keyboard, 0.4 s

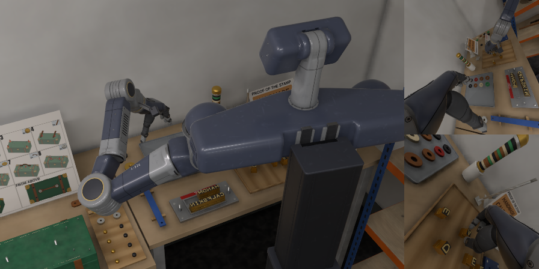R 217 1305 1378, 29 95 9, -33 1 94, 11, tips 15 29 125, 15 65 126, 7 44 74, -10 40 66, -22 39 60. L -142 1042 1207, 0 100 0, -62 0 -79, 96, tips 15 12 123, 21 -106 124, 4 -106 125, -13 -107 122, -28 -104 102. Base. Camera 2147, 0 66 75, 100 0 0

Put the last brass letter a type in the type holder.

R> d1 f5 x1
